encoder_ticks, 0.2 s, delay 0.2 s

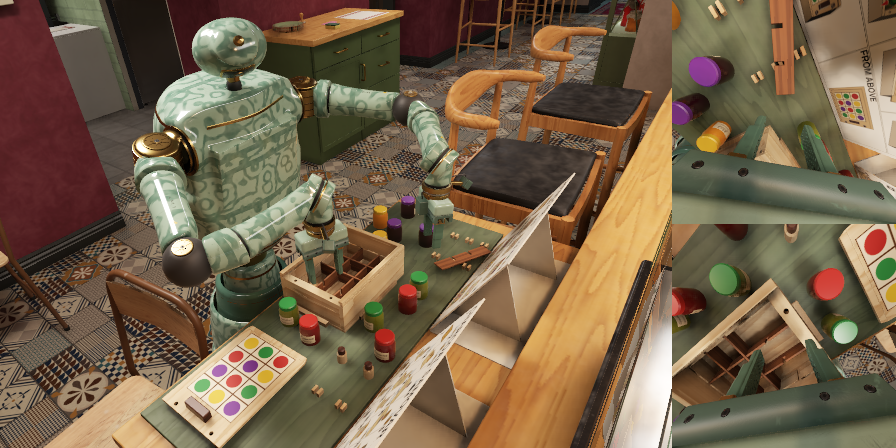R joints 82 32 -79 114 116 -119 -35, 434 -105 126, 2 0 -100, -42 -91 -1, 58. L joints 95 29 -91 80 119 -101 -48, 572 150 130, -1 -5 -100, 76 -65 3, 50. Torso joints 270. Base. Camera 1014 -724 813, -55 63 -55, 78 62 -7
2980,2414,1149,3350,3364,690,1650,58,3130,2376,1014,2957,3407,900,1497,50,270,0,0,2048

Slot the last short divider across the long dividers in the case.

2980,2414,1149,3350,3363,690,1650,58,3061,2424,1030,2923,3316,1012,1523,50,270,0,0,2048
